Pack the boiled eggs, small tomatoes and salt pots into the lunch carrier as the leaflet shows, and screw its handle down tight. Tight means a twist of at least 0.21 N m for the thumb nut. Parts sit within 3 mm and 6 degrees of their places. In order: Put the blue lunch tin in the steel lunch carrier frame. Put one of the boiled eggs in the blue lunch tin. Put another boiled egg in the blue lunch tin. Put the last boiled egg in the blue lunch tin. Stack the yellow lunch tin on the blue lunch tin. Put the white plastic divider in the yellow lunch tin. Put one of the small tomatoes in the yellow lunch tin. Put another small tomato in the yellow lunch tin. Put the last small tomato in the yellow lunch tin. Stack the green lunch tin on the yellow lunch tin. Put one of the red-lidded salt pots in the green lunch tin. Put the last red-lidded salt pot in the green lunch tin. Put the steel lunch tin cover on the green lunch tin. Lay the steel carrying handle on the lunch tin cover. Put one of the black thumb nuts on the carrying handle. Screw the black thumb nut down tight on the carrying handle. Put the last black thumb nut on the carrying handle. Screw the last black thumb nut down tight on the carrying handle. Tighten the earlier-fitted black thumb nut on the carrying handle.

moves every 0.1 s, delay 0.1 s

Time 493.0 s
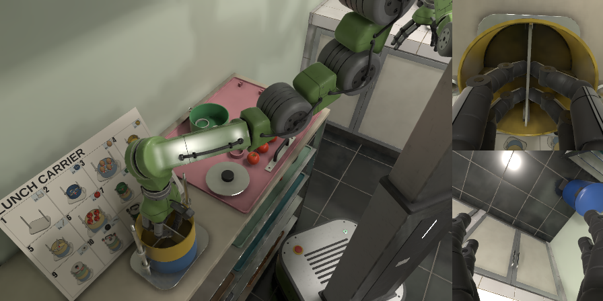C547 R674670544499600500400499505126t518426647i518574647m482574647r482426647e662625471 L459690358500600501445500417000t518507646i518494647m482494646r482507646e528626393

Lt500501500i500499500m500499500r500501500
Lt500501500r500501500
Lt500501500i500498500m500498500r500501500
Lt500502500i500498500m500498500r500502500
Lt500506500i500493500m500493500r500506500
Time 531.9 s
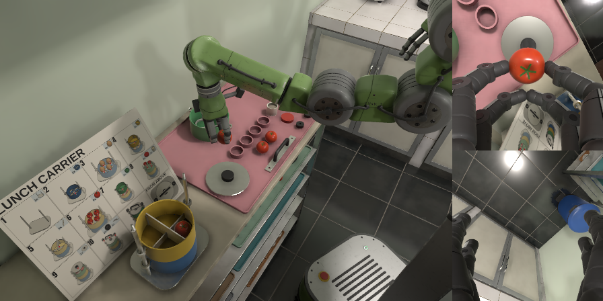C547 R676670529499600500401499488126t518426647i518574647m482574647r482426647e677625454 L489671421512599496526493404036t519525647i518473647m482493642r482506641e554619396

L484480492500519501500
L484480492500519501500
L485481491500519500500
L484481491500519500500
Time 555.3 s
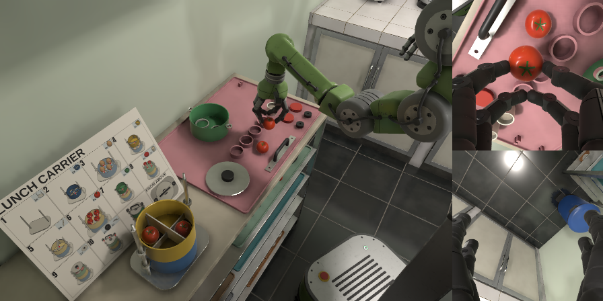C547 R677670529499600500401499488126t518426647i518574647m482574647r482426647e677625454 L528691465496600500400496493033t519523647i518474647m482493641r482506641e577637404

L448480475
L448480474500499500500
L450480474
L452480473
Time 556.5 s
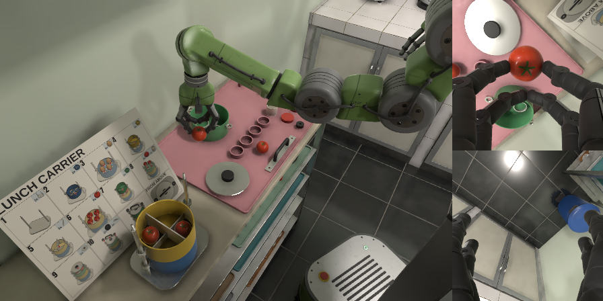C547 R676670529499600500401499488126t518426647i518574647m482574647r482426647e677625454 L474667425496600501401496490033t519522647i518474647m482493641r482506641e548620399

L480481448499499500500
L483481448
Re500501501 L485482448500499500500e490484480
Re500502501 L485481448e489482480
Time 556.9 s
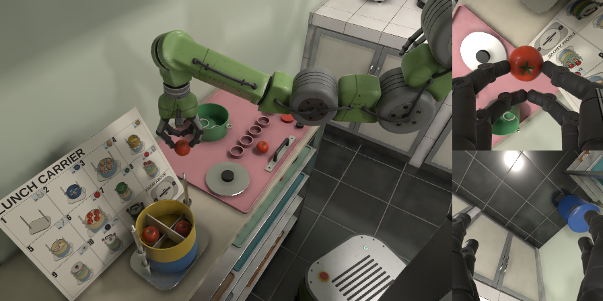C547 R676670529499600500401499488126t518426647i518574647m482574647r482426647e677625454 L466660404497600500401497489033t519522647i518474647m482493641r482506641e542615391

L484481448
L485483448499499501500
L486489450
L490511461
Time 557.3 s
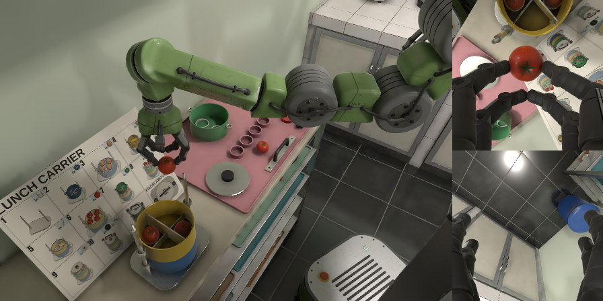C547 R676670529499600500401499488126t518426647i518574647m482574647r482426647e677626454 L459653382496600500401496487033t519522647i518474647m482493641r482506641e537608382

L494533475
L498544488
L499542496
L501534500t500485495i500525492r500497499
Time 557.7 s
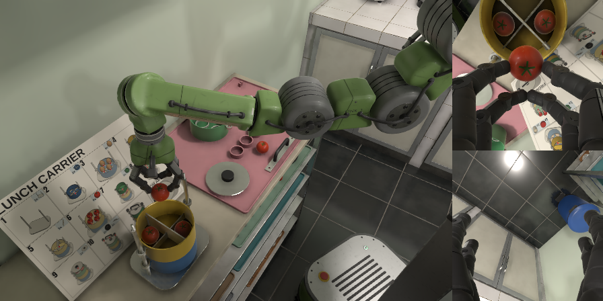C547 R676669529499600500401499488126t518426647i518574647m482574647r482426647e677626454 L456666372497600500401497487033t519522647i518474647m482493641r482506641e534611377

L502524501
L502512501
hold
hold
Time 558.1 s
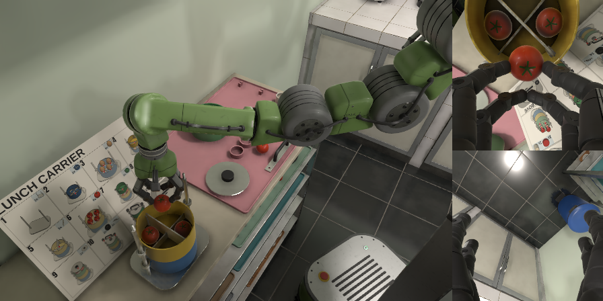C547 R676670529499600500401499488126t518426647i518574647m482574647r482426647e677626454 L456675373496600500401496487033t519523647i518474647m482493641r482506641e535616377

hold
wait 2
L502499500
L503499501
hold
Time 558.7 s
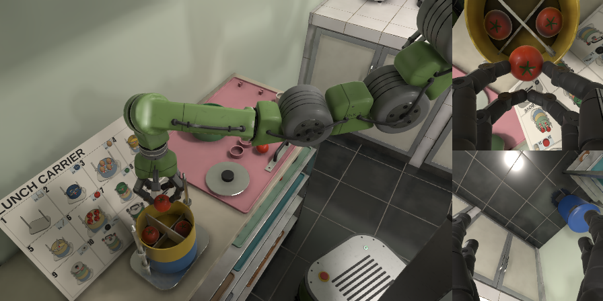C547 R676670529499600500401499488126t518426647i518574647m482574647r482426647e677626454 L456675373496600500401496487033t519523647i518474647m482493641r482506641e535616377

L502498500
hold
hold
L501500498
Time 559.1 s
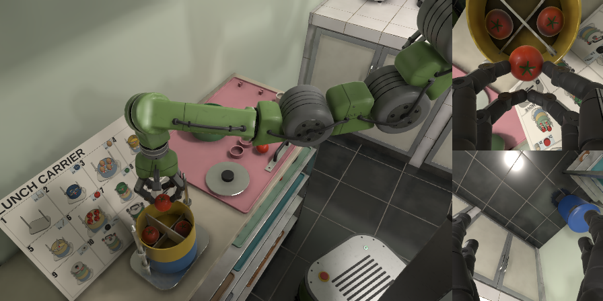C547 R676670529499600500401499488126t518426647i518574647m482574647r482426647e677626454 L456675373496600500401496487033t519523647i518474647m482493641r482506641e536617377

L500503496500499499500
L500507496
L500511498
L501514499
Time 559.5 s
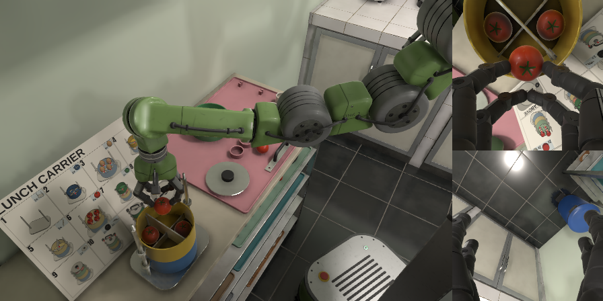C547 R676670529499600500401499488126t518426647i518574647m482574647r482426647e677626454 L456677372497600500401497486033t519523647i518474647m482493641r482506641e535616377

L501515499
L502515499
L502514500501500501500
L501510500
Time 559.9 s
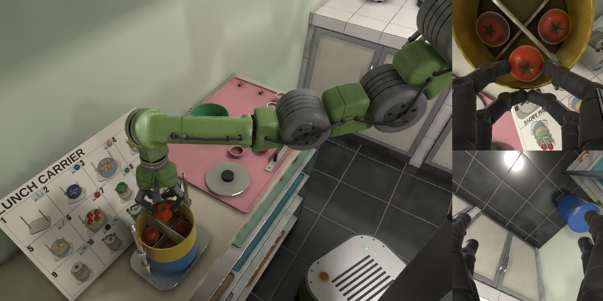C547 R676670529499600500401499488126t518426647i518574647m482574647r482426647e677626454 L456684372497600500401497486033t519523647i518474647m482494641r482506641e534619377

L501507499
L501503499
L501502499
hold
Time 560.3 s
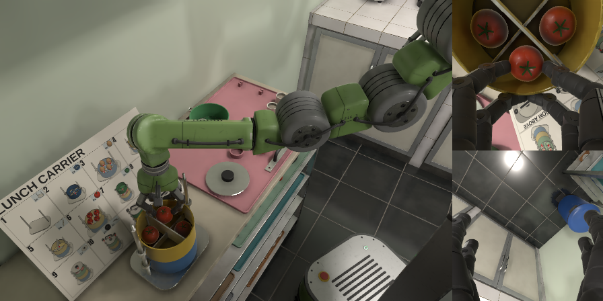C547 R676670529499600500401499488126t518426647i518574647m482574647r482426647e677626454 L456687372497600500401497486033t519523647i518474647m482493641r482506641e534620377

hold
L502499499
hold
hold
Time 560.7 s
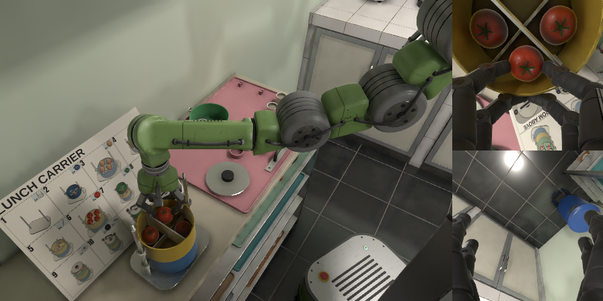C547 R676670529499600500401499488126t518426647i518574647m482574647r482426647e677626454 L456687372497600500401497486033t519523647i518474647m482493641r482506641e535620377

L503500500499501500500
L505502501499502500500
L505504500
L503504500
L501502499
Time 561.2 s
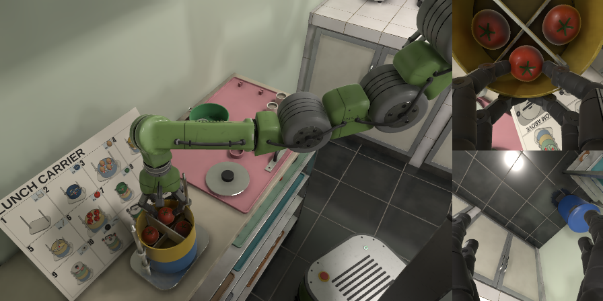C547 R676670529499600500401499488126t518426647i518574647m482574647r482426647e677626454 L457688372497600500401497488033t519523647i518474647m482494641r482506641e536621377

L501501499
hold
hold
hold
L501499500500499500500
